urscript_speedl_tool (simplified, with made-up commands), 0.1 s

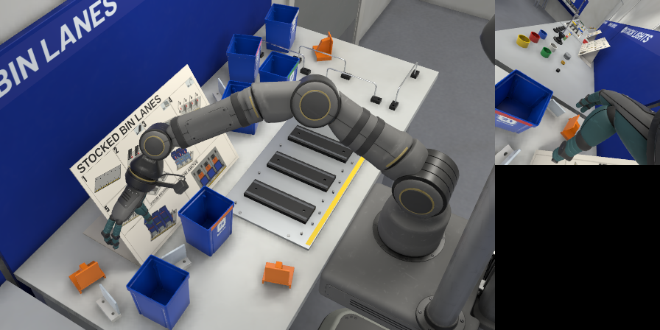R -251 977 706, 0 100 0, -74 0 -67, 76, tips 13 -5 105, 18 84 105, 4 83 105. Base. Camera 1159, -1 74 68, 100 1 0

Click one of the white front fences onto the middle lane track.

speedl(in_tool([0.000, 0.000, 0.000, 0.00, 0.00, 0.00]), a=5)
rq_move(14)
set_thumb([0.000, 0.000, 0.000])
set_index([0.000, 0.000, 0.000])
set_middle([0.000, 0.000, 0.000])
set_base([0.031, 0.220, 0.00])
